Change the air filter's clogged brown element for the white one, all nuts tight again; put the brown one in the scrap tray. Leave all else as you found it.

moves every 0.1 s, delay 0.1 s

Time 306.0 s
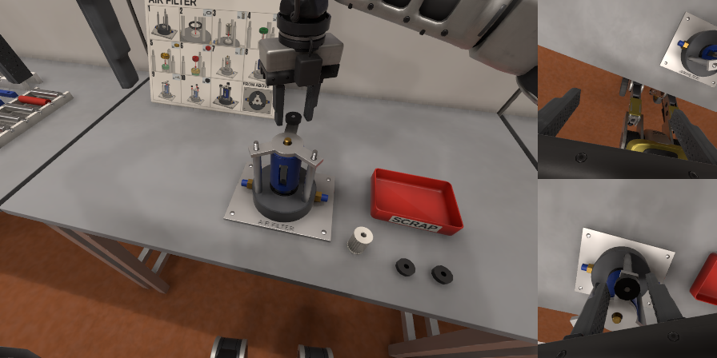C550 R514563339500600501598500520045e575520302 L452529309500600500600500492110e398477261 E505550

R500500500500531500500
R500500500500531500500
R500500500500531500500
R500500500500531500500
R500500500500531500500
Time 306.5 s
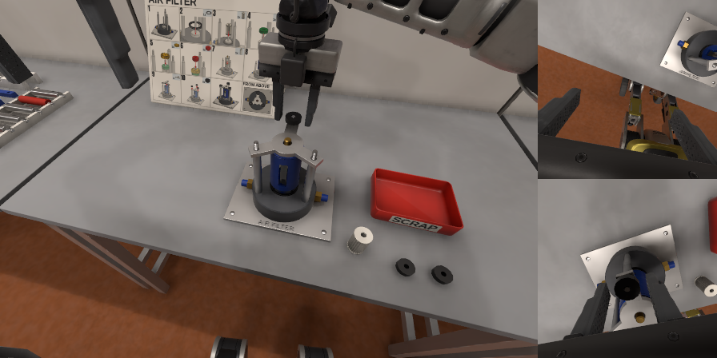C550 R514563339500600501595500468045e575520302 L452529309500600500600500492110e398477261 E505550

R500500500501531500500
R500500500501531500500
R500500500500531500500
R500500500500531500500
R500500500500531500500
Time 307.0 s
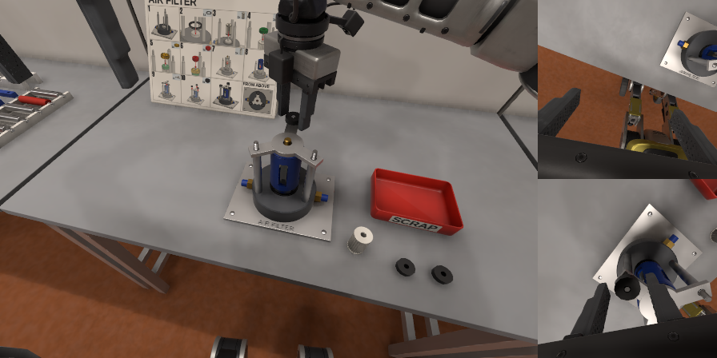C550 R514563339501600501557500418045e575519302 L452529309500600500600500492110e398477261 E505550

R501500500500531500500
R501500501500531500500
R500500501500531500500
R500500500500531500500
R500500499500531500500
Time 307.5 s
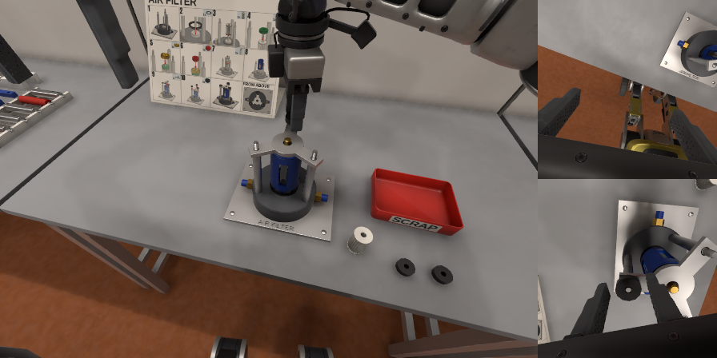C550 R514563339501600500503500400045e574519302 L452529309500600500600500492110e398477261 E505550

R500500499500531500500
R500500500500531500500
R500500500500531500500
R500500500500531500500
R500500500500531500500
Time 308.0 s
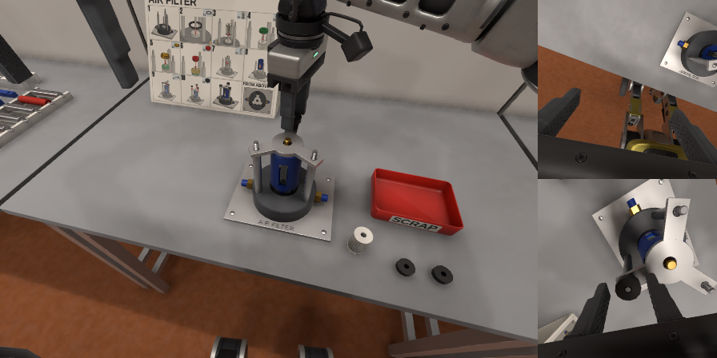C550 R514563339501600500447500415045e574518302 L452529309500600500600500492110e398477261 E505550

R500500500500531500500
R499500499500531500500
R499500499500528500500
R500500500500516500500
hold
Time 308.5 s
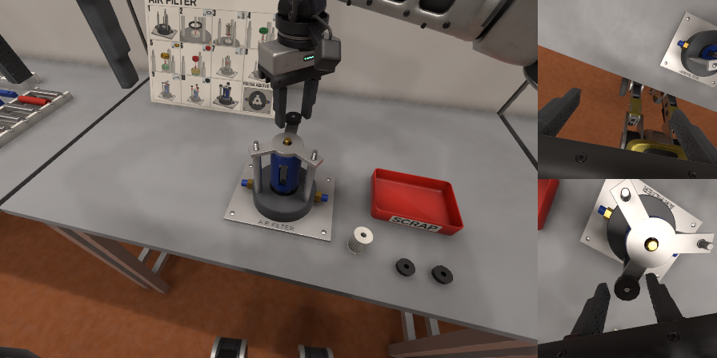C550 R514563339501600499411500454045e574518302 L452529309500600500600500492110e398477261 E505550

hold
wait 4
R500500500500500500496
hold
R500500500500500500496
R500500500500500500496
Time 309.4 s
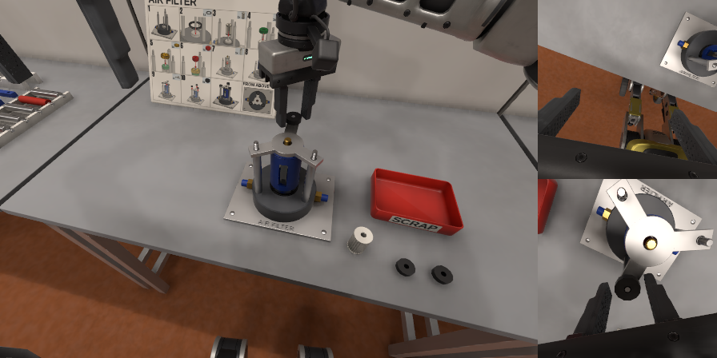C550 R514563339501600499411500455041e574518302 L452529309500600500600500492110e398477261 E505550

R500500500500500500496
R500500500500500500496
R500500500500500500496
R500500500500500500496
R500500500500500500496
